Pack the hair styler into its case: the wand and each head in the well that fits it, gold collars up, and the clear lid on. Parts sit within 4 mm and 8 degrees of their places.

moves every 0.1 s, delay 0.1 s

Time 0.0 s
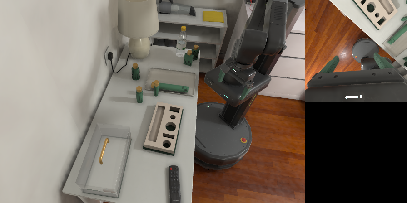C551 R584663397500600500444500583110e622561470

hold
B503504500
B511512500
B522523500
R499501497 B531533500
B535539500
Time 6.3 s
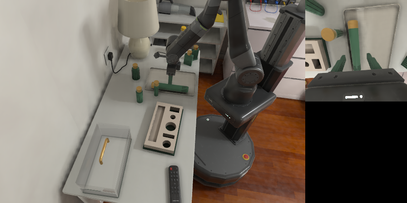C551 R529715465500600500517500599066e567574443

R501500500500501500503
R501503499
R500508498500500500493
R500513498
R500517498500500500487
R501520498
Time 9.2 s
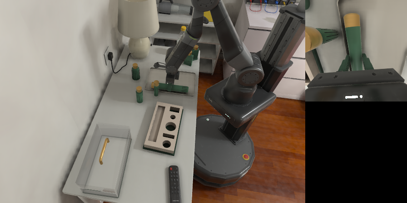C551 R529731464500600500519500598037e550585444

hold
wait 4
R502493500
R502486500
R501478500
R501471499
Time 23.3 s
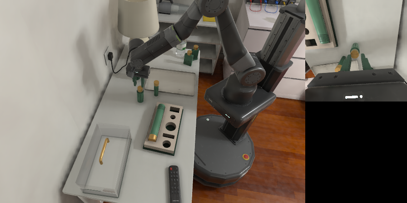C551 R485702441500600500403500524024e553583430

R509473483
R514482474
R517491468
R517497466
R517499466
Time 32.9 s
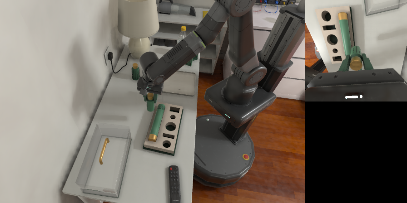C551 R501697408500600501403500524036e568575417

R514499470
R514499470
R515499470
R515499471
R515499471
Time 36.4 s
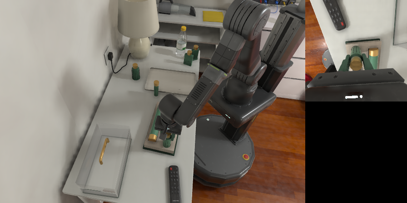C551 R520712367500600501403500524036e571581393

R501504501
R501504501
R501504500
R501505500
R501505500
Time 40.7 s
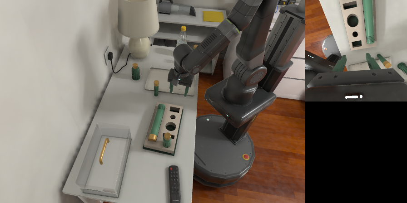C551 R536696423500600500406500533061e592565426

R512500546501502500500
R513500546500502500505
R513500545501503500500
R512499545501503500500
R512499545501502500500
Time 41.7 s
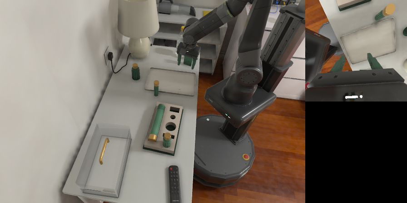C551 R550696474500600500409500541069e597563441

R512500546501502499500
R513500546501502499500
R513500545501502500500
R513501545501503500500
R513501546
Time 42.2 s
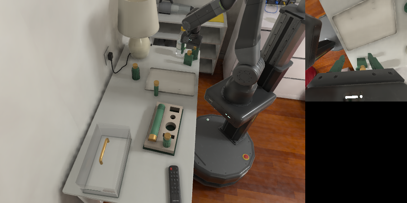C551 R557696499499600500411500545072e593565451

R512502545501502499505
R510507538501502499500
R507511530501502500500
R504511521
R503508514501501500497
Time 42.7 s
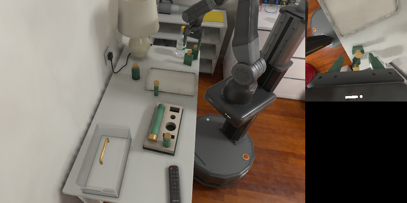C551 R563700519500600500413500548077e589569465

R501504507
R500501502
hold
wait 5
R500500498
R500500497
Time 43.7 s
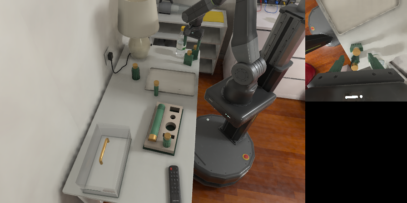C551 R563701522500600501413500549074e588571469

R500499498
hold
hold
R500503499
R500507499500500500503
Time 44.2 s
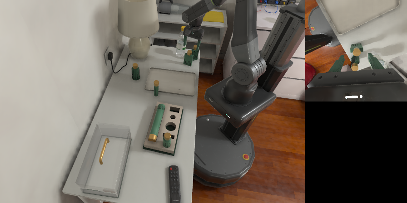C551 R563701522500600501413500549074e588571468

R499511499500499500500
R499514500
R499517500500500500494
R500519499500500500493
R500520499
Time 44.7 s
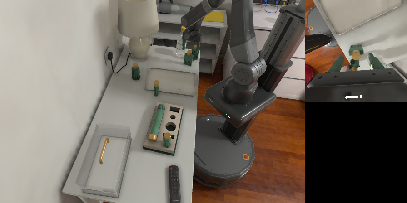C551 R562709522500600500412500548077e584574473

R500520499
R500517499
R500514499
R500510499
R500507499
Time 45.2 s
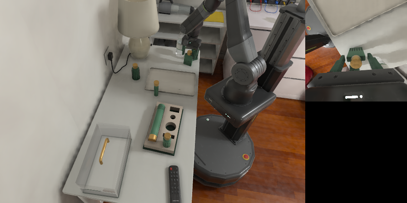C551 R562719522500600500412500548070e578579479

hold
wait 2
R500500499500500500460
R500500499500500500460
R500499499500500500460
hold
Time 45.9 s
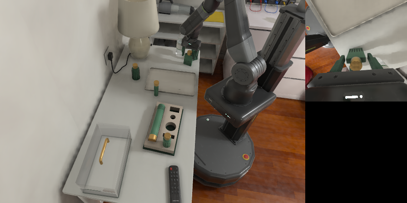C551 R562720522500600500412500548070e577580481

R500499499500500500490
R500500499500500500490
R501500499500500500490
hold
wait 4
R500492499
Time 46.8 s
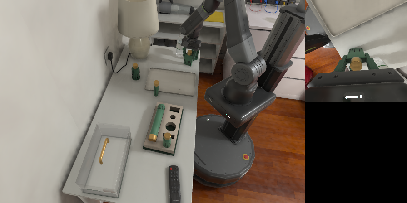C551 R562720522500600500412500548055e577580481

R500483499
R499474498
R499469495
R498465490
R497466483500499500500
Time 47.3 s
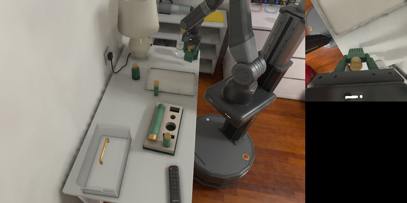C551 R562710521500600500412500548055e583574474

R494477473500498500500
R491489464500498500500
R489495460500498500500
R489498459500498500500
R489499459500498500500
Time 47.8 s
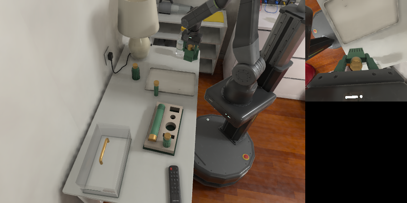C551 R558700506500600501411500546055e589567458

R489499459499498500500
R489499458499498500500
R488500458500498500500
R488500458500498501500
R489500459499498501500
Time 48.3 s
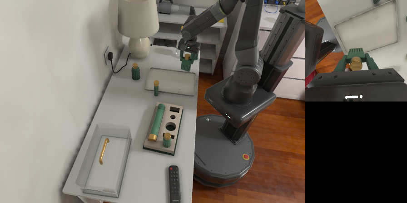C551 R552699483501600501409500542055e591565447

R490500459499498500500
R489499459499497500500
R489499459
R489500459499498500500
R489500458499498500500
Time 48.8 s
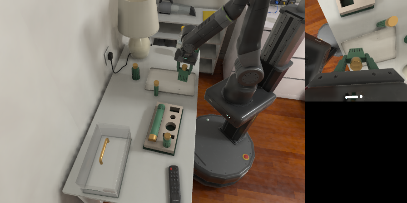C551 R545699461500600501408500538055e592564438

R489500459499498501500
R489500459500498501500
R488501459500498500500
R488500458499497500500
R488500458
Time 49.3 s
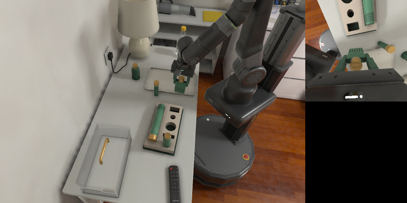C551 R539700438500600502406500535055e591565430

R489499459499498500500
R489499459499498500500
R488500459499498500500
R488500458500498500500
R489499459500498500500
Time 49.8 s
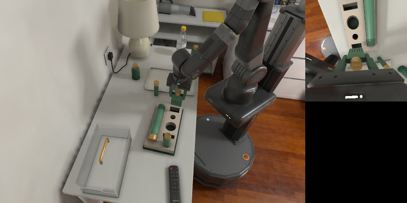C551 R533699416500600501405500531055e587566422

R489499459499497500500
R489499459
R489500459499498500500
R490502460500498500500
R490504463500498501500
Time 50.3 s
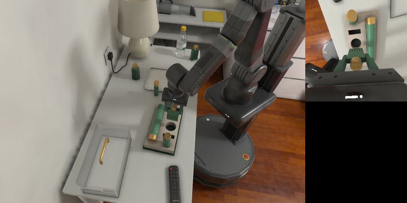C551 R527699393500600501404500527055e583570412

R492510470
R495516479499499500500
R497516487
R498512493
R499506497
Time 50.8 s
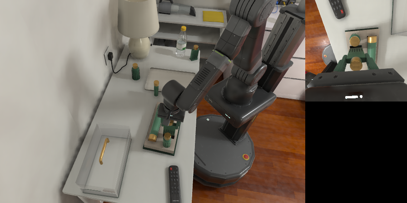C551 R523706378500600501403500524055e576575401

hold
R501499501
hold
hold
hold
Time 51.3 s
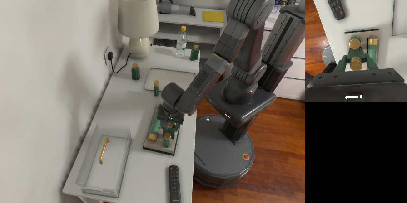C551 R522708377500600501403500524055e575576400

R501499501
R501499502
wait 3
R501501501
R501503501
R501504501
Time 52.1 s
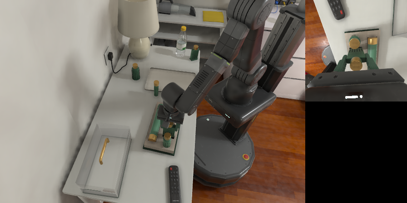C551 R522708378500600501403500524055e575576400

R501504501
R501505502
R501505501
R501504501
R501504501
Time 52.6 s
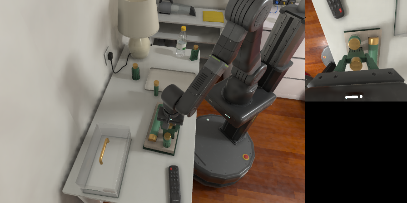C551 R522711378500600500403500524055e573578399

R501505501
R501505501
R500505501
R501504501
R501504501
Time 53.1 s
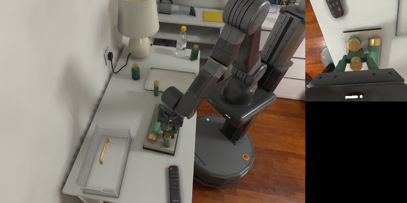C551 R522714378500600500403500524055e571579397

R501505501
R501505501
R501505501
R501504501
R501504501
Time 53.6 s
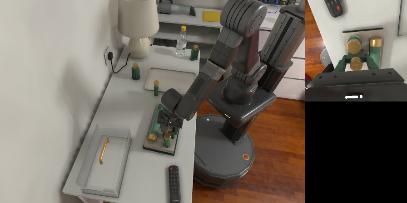C551 R522717378500600500403500524055e570581396

R501499501
hold
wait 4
R501499500501500500514
R501499500500500500513
R500499501500500500500
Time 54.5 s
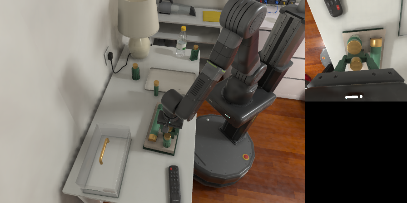C551 R523717378500600501403500524055e570581396

hold
hold
hold
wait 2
R501492500
R501483500500500500504
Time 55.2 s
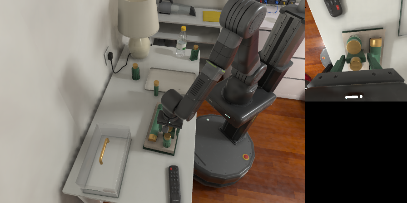C551 R522717378500600501403500525068e569581396

R501474500
R500468502
R498464508500501500500
R494464515500503500500
R489476527500505500500
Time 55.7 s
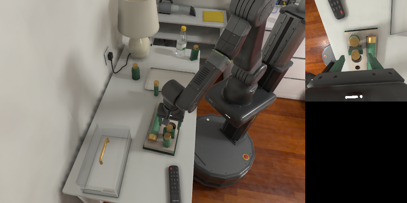C551 R522703379500600501403500525072e578574403

R486489537500506500500
R484497541500507500500
R483499541500507500500
R483500541500507500500
R484499542501507500500
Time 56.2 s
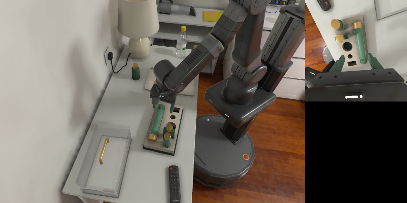C551 R514696398500600500407500536072e577571414

R484499542501507500500
R484500542501507500500
R484500541500507500500
R484499541500507501500
R484499541501508501500
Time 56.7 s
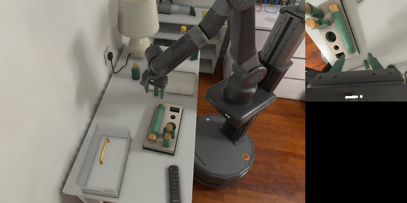C551 R505696421501600500412501548072e570573423

R485499540501507500500
R484499540501507500500
R484499541500507500500
R484499541500507500500
R484498540501507501500
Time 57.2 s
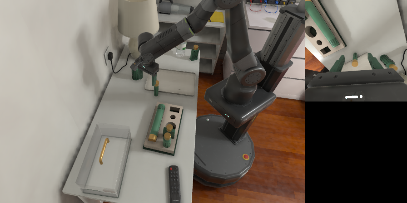C551 R495696444501600500420501560072e563576432

R485499540501507501500
R485500540500507500500
R484500541500508500500
R484500540501507500500
R484500540501507501500
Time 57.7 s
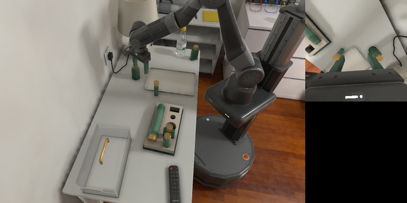C551 R486696467501600500429501571072e555581442

R485502539500506501500
R488507533500505500500
R492511526501503500500
R494510519
R497507513500501500500
